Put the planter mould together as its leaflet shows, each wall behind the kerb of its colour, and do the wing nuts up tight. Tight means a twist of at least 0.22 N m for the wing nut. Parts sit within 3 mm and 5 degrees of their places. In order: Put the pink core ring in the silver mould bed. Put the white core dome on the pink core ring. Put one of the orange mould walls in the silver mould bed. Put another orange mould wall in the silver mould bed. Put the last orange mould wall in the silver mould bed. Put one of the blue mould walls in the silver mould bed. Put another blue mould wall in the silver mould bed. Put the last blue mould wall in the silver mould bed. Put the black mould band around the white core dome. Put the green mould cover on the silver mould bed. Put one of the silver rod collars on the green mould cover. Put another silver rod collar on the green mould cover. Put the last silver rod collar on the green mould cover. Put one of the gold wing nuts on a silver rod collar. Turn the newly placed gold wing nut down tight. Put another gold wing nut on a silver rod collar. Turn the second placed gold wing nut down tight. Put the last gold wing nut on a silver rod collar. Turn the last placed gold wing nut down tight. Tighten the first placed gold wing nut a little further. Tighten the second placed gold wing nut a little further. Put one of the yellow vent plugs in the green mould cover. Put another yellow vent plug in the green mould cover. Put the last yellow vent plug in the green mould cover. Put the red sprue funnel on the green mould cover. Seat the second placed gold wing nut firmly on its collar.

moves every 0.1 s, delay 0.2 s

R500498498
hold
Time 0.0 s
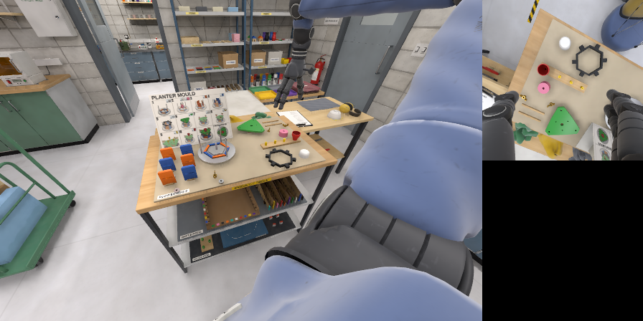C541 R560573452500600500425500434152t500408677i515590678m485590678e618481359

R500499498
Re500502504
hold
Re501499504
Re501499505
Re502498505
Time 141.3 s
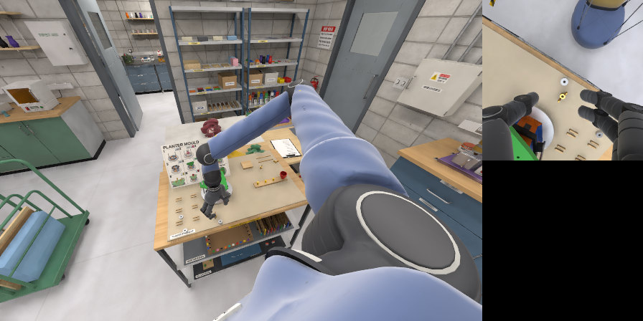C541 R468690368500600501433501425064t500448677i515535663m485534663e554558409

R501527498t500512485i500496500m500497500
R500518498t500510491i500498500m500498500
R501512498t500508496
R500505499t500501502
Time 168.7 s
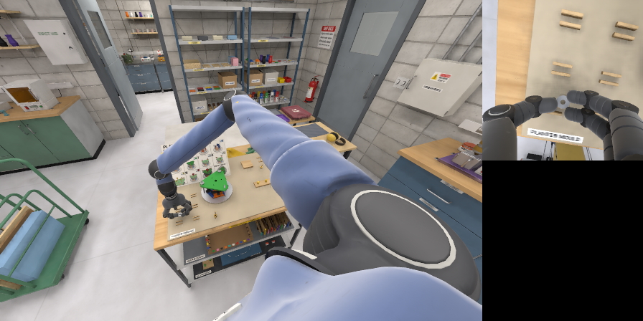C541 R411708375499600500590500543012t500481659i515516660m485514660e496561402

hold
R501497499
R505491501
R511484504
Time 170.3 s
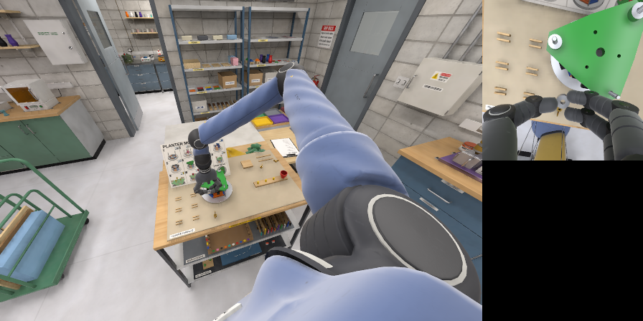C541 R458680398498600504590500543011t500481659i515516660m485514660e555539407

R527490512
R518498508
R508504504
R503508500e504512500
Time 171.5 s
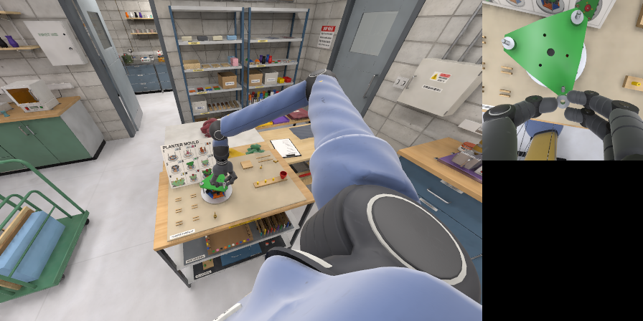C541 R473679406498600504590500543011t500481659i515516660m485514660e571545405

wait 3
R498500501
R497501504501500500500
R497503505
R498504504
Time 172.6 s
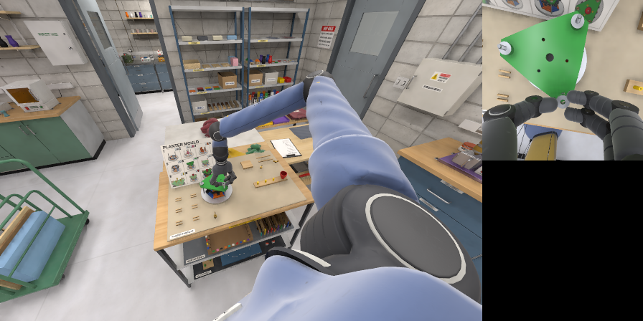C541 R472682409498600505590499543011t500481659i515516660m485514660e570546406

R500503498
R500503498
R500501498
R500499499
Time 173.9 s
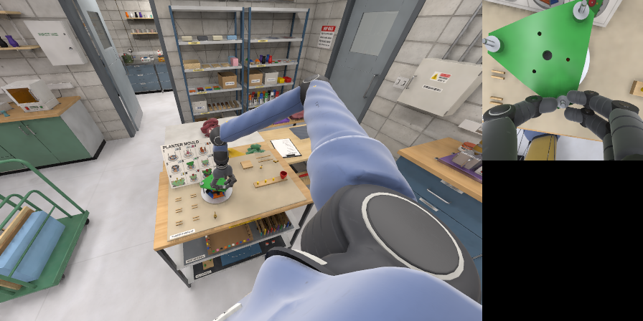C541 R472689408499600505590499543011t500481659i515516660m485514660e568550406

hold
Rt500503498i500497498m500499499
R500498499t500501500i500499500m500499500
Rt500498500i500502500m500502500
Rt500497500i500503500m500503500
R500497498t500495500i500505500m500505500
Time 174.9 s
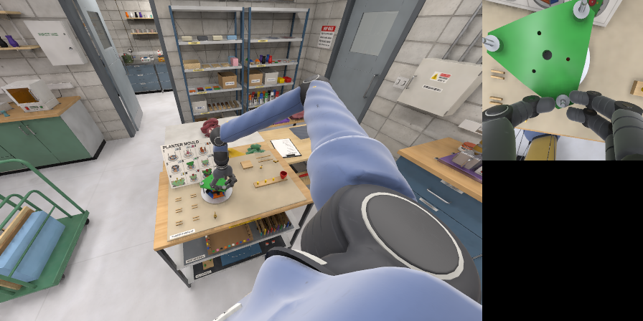C541 R472687408498600505590499543022t500476659i515521660m485520660e569549406

R490485476499505500500
R485494466498510500500e483499503
R482503457498514499500e474503505
R480508452498515499500e468510505
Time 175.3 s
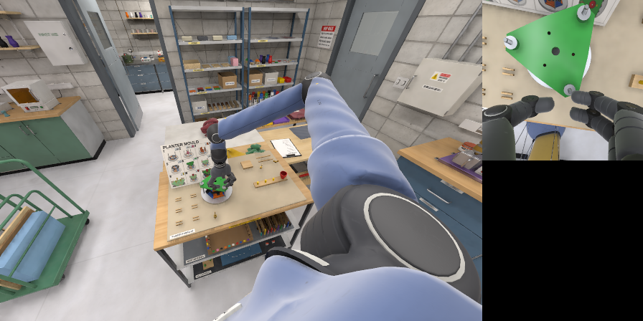C541 R469680401498600504593500538025t500475659i515523660m485523660e565546407

R481511453498515499500e469512505
R485517462498512500500e473516504
R490524472498507500500e478518504
R496535484
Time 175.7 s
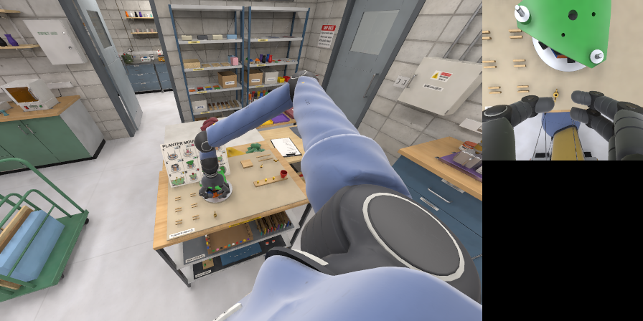C541 R461686380500600502599500514025t500475659i515523660m485523660e551551409

R499539493
R499532498
R500526498
R500518499e499510500
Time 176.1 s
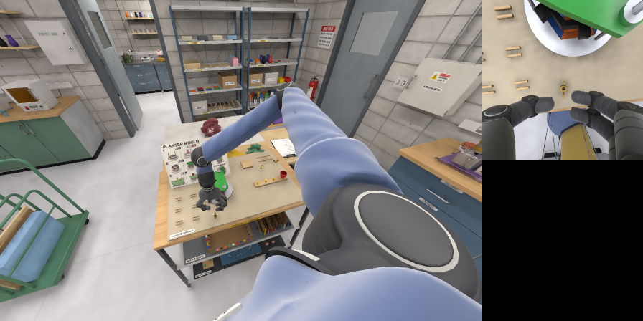C541 R459700376501600500599499512025t500475659i515523660m485523660e545560409

R500512498
R500505498
hold
R500499499
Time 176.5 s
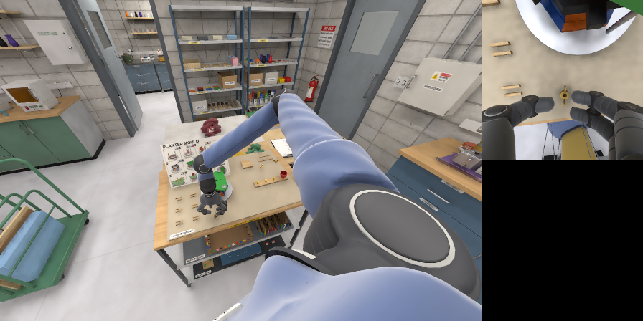C541 R459707376500600500599500512025t500475659i515523660m485523660e544563409

hold
hold
hold
R501505499
R502511499500499500500
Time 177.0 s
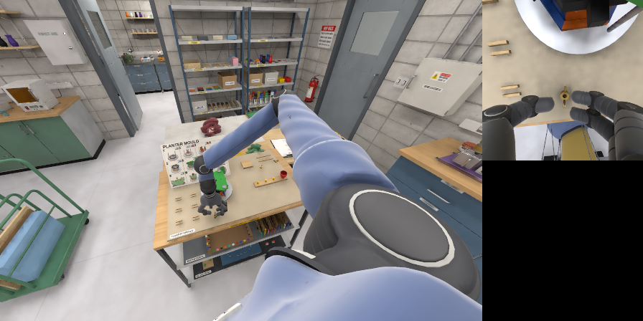C541 R459707376500600500599500512025t500475659i515523660m485523660e544563409

R502514499
R501513499
R500511499
R500507499
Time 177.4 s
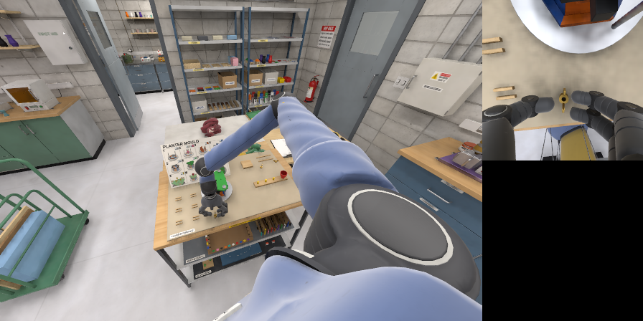C541 R460713376500600500599500513025t500475659i515523660m485523660e543567409

R500503499
R500500498
hold
hold
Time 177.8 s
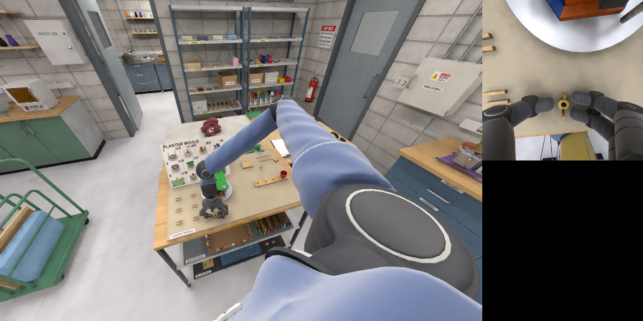C541 R460716376500600500599500513025t500475659i515523660m485523660e543568409

Rt500506500i500496500m500495500
Rt500507500i500495500
Ri500495500m500495500
Rt500504500i500495500m500495500
Ri500495500m500495500
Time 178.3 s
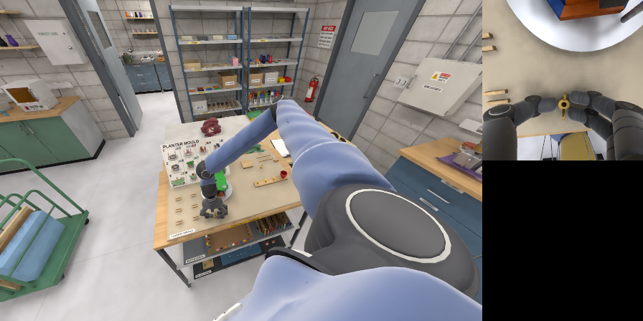C541 R460716376500600500599500513015t500481659i515519660m485518660e543568409

Rt500503500i500495500m500495500
Rt500504500i500495500m500495500
Rt500500499i500499499m500499499
Rt500501498i500498498m500498498
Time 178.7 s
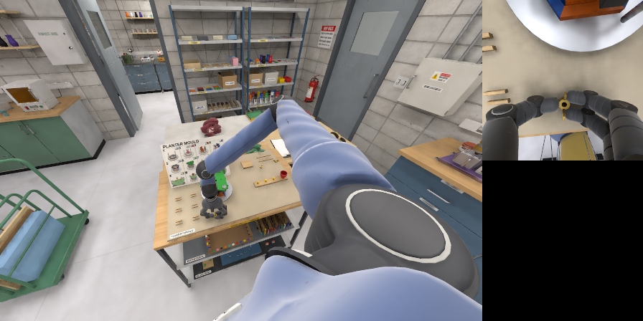C541 R460716376500600500599500513008t500483660i515514661m485514661e543568409

Rt500503497i500497498m500497498
hold
Rt500504498m500497499
Ri500496499
hold
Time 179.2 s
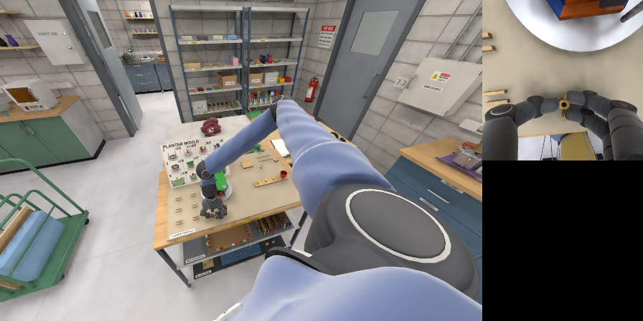C541 R460716376500600500599500513007t500483658i515514660m485513660e543568409

R500497499
R500490499
R500484499
R500483499
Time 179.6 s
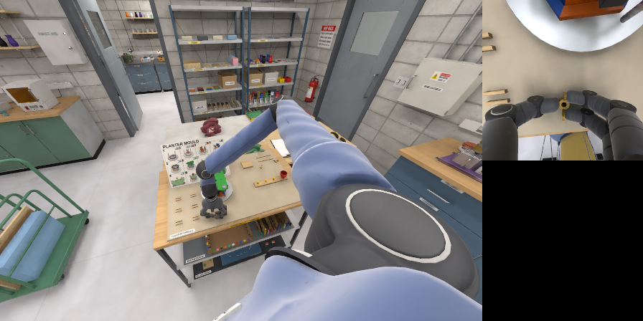C541 R460715376500600500599500513007t500483658i515513660m485513660e543567409

R500487498
R499493498
R499497499
hold
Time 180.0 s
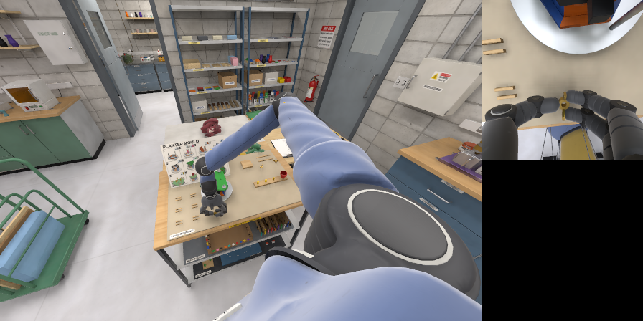C541 R460709376500600500599500513007t500483658i515513660m485513660e545565409

hold
R501485500e504491500
R503471504e509481500
R507462516501502499500
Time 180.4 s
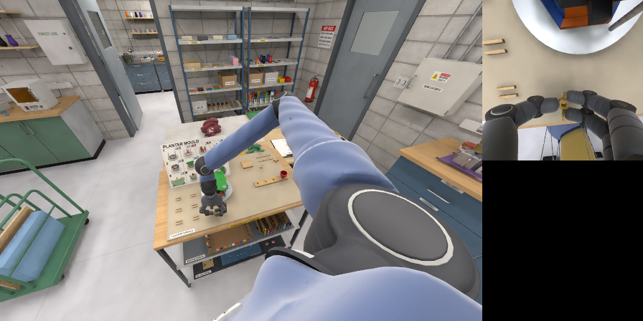C541 R460707376500600500599500513007t500483658i515513660m485513660e545563409

R514459528501503498500
R517458538501504498500
R519459542501505498500
R519463541501504498500e528479495
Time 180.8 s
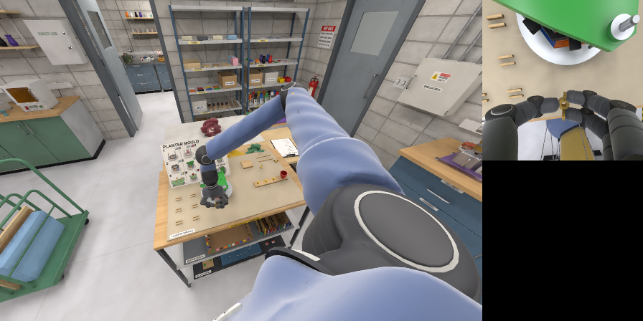C541 R464692386501600502599499510007t500483658i515513660m485513660e556552408

R516468535501503498500e522483495
R511478526e516489496
R508488518e510495498
R505499510
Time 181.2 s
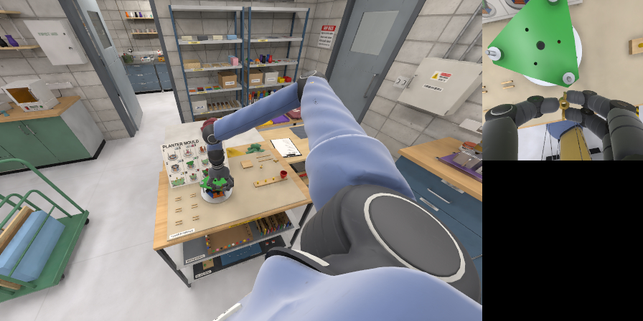C541 R472677403503600502600497505007t500483658i515513660m485513660e567543406

R503507504
R501507500
hold
Rt500503499i500496497
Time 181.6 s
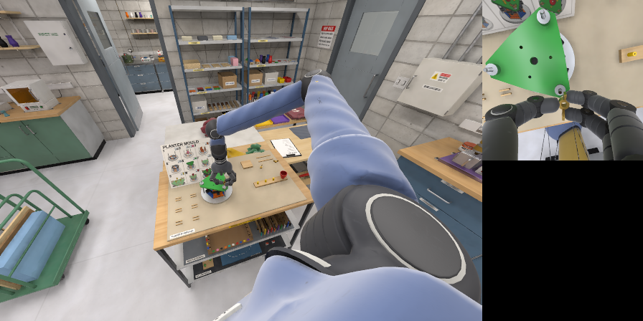C541 R474679407503600502600496505007t500483658i515513660m485513660e567545406

R500498498
hold
hold
hold
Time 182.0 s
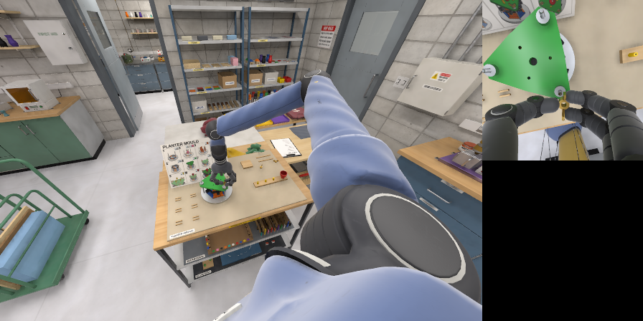C541 R474679407503600503600497505007t500483658i515513659m485513660e567545406

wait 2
R498500500499500502500
R496501502498500505500
R497503503
R498505502
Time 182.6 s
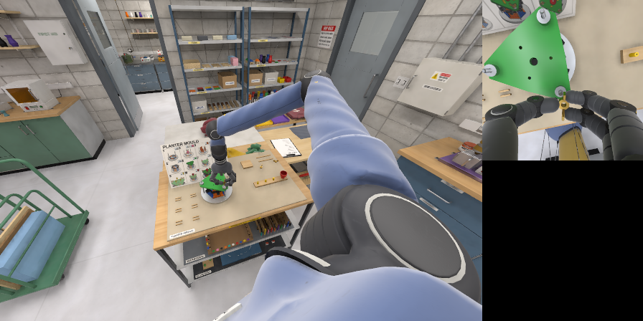C541 R473680407501600502600499505007t500483658i515513659m485513660e570546406

R498505500
R498504499
R499503498
R500503498
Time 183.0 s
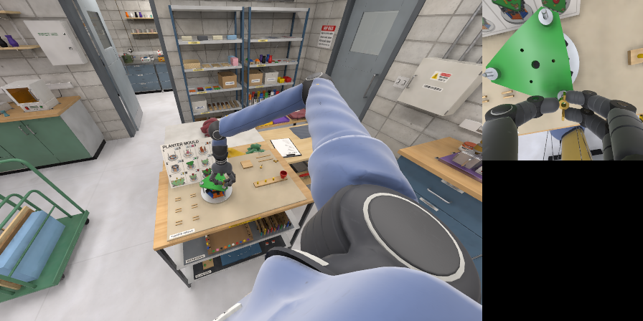C541 R472682409499600501600501505007t500483658i515513659m485513660e569548406

R501503499
R501503499
R500501498
hold
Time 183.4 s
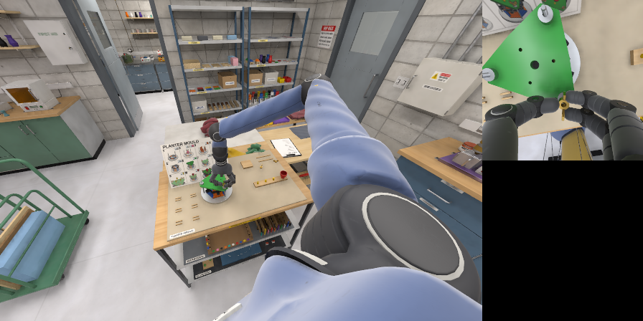C541 R472684409499600501600501505007t500483658i515513659m485513660e569549406

hold
hold
R500500498
R500502499
R500503499
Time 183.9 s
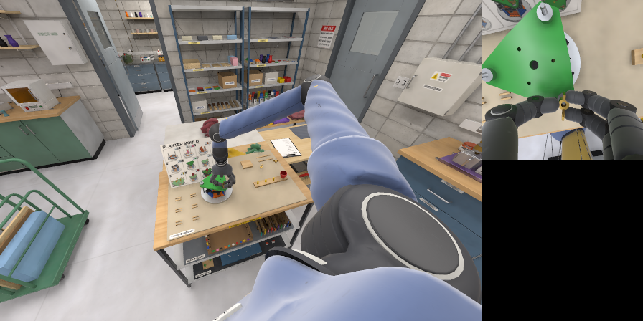C541 R472685409499600501600501505007t500483658i515513659m485513660e569549406

R500502498
hold
R500499499500504500500
R500499499500520500500i500497499m500497498
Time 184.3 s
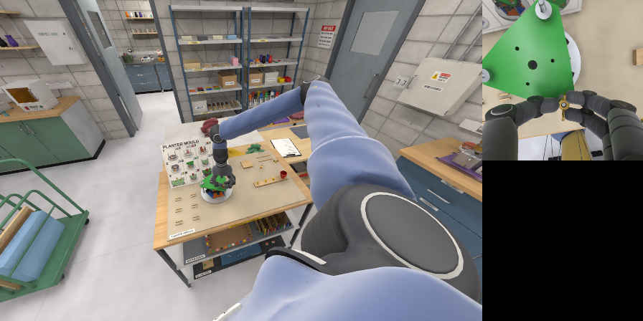C541 R472686409499600501600501505007t500483658i515513659m485513660e568550406

R500500499500538500500
R500500500500547500500
R500499500500548500500
R500499499501548500500
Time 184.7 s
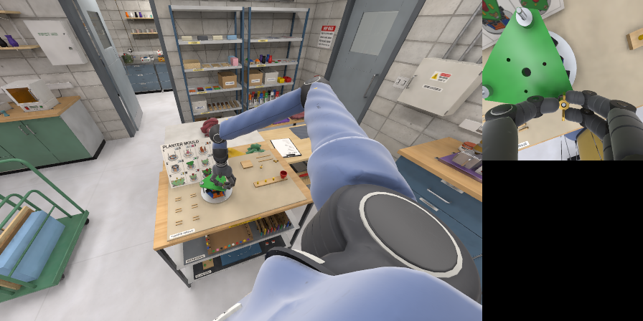C541 R472686409499600501594501466007t500483658i515512659m485513659e570553406

R501500499501548500500e499502501
R501499499500547500500
R501499499500547500500
R501500499500542500500e501506500
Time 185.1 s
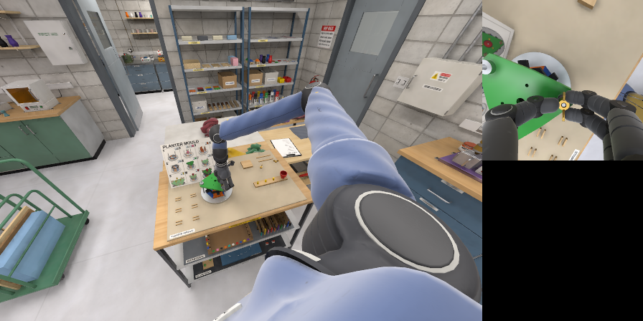C541 R472687409500600501540501408007t500483658i515512659m485513659e570555406

R501499499500524500500
hold
R500499499
hold
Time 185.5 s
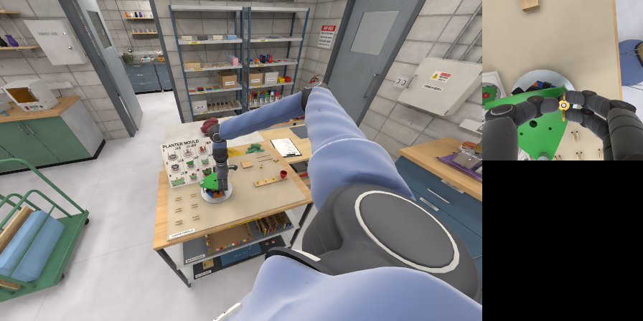C541 R472686409500600501501501400007t500483658i515512659m485513659e571555406

R500499499500500500500t500502499i500499499m500497499
R500498499t500501500i500499500m500499500
R500495499t500499500i500501500m500501500
R500492499t500497500i500502500m500502500
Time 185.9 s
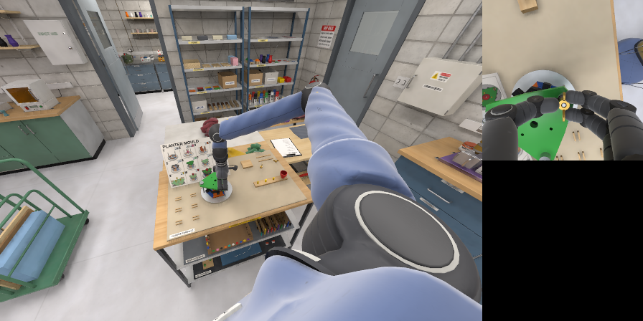C541 R472686410500600501501501400007t500483658i515513659m485513660e570555406

R500489498t500496499i500503499m500503499
R500488498t500495500i500507500m500506500
R500489499499500500500t500488501i500515500m500514500
R500491499t500483504i500521506m500521506
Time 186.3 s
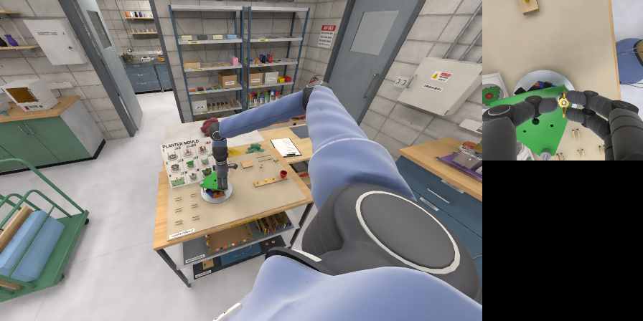C541 R472682409500600501502501400018t500478658i515518659m485519660e572554405

R500494498t500482512i500521515m500521515
Rt500484515
R500498496t500490511i500506508
R502499489i500504504m500504504
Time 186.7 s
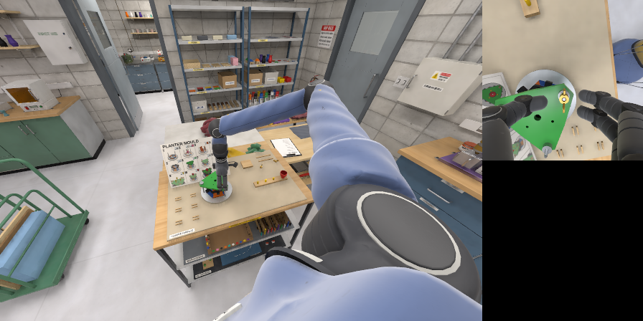C541 R473680409500600500502500400061t500458670i515541673m485541673e572553405

R506499482t500496503
R509499481t500498501
R510499482t500501500
R511499482t500502499
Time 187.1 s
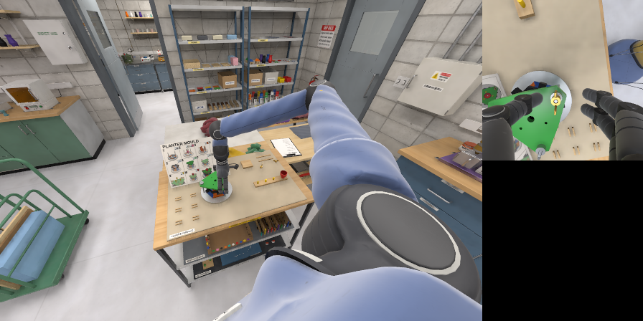C541 R475680404500600500502500400071t500451676i515545676m485545676e575554405

R509498481e510500498
R503498480e503499499
R496499479e497500502
R489499481t500503499e490502504
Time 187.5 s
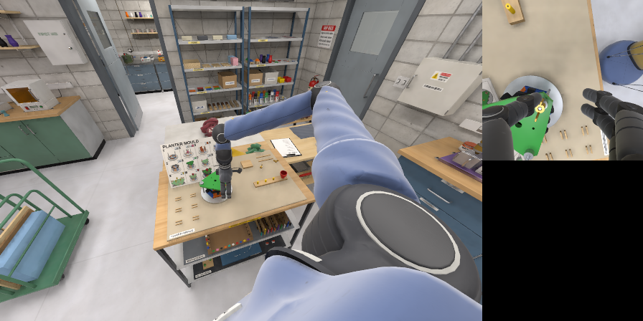C541 R478681395500600501501501400072t500451676i515545676m485545677e577554404

R483498487e485501505
R480499494t500503499
R480499501
R484498509t500501500
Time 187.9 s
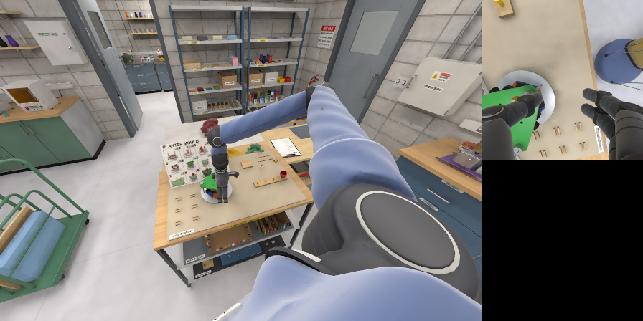C541 R472681391500600500501500400069t500453675i515545676m485545677e570554406

R488498514
R495499518
R502499518t500497501
R510499516
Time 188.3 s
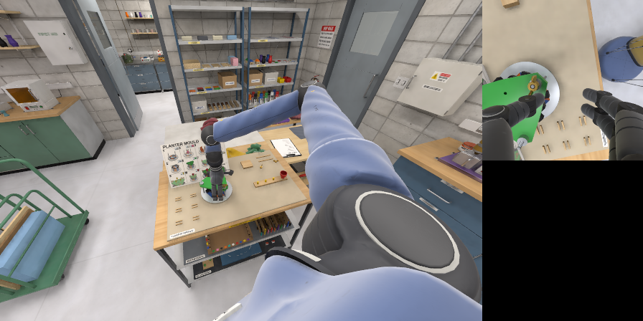C541 R467681398500600500501500400066t500457674i515545676m485545677e566554407

R516499511t500496501
R519499504t500496500e520499496
R519498497e520498496
R517498489t500498500e518500496
